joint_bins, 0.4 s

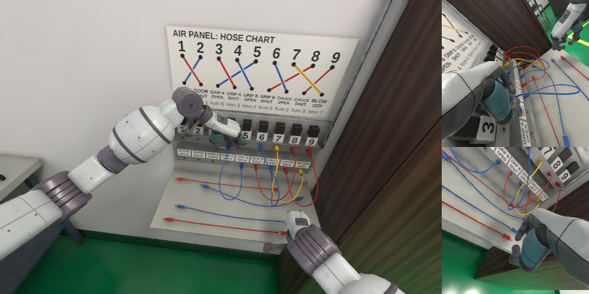R joints 67 50 -70 112 28 -65 48, 702 -177 50, 14 -13 -98, 96 27 10, 4, tips 24 41 133, 26 76 135, 8 54 93. L joints 65 30 -32 88 63 -74 -31, 829 142 215, 24 -1 -97, -49 86 -13, 4, tips 27 -41 133, 26 -76 136, 8 -56 78. Torso joints 537. Base. Camera 276 -102 708, 70 35 -63, 48 -88 4

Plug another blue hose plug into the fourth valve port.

128 128 128 128 128 128 128 9 128 128 128 128 128 128 128 128 128 128 128 128 129 130 126 130 9 127 128 128 129 129 128 128 129 136 128 128 128 128
